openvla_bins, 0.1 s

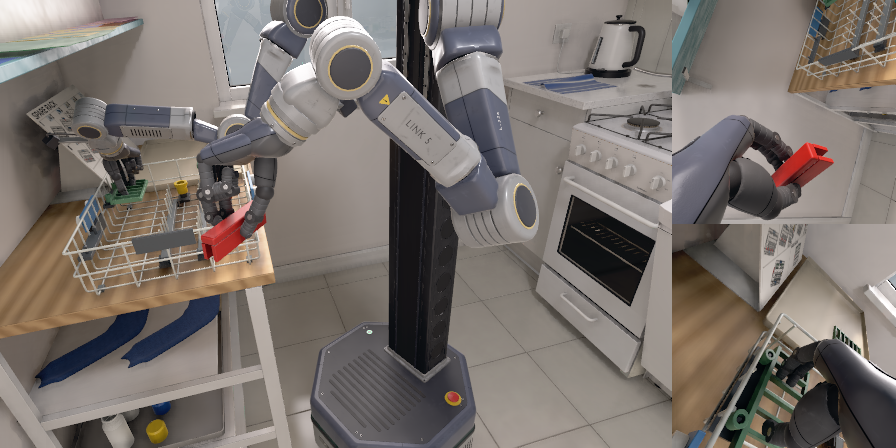R -540 -93 1062, 9 86 51, -26 -47 84, 46, tips 15 16 125, 24 78 126, 6 77 125, -10 43 56, -22 42 51. L -127 -1 515, -17 96 23, 92 24 -30, 15, tips 16 -30 125, 25 -59 126, 7 -61 125, -10 -43 56, -22 -41 51. Base. Camera 1328, -6 -86 -50

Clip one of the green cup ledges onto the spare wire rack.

128 126 127 128 128 128 127 128 128 128 128 128 128 128 128 128 128 128 128 128 128 128 128 128 128 128 128 128 0 128 128 128 128 128 128 128 128 128 128 128 128 128 128 128 128 128 128
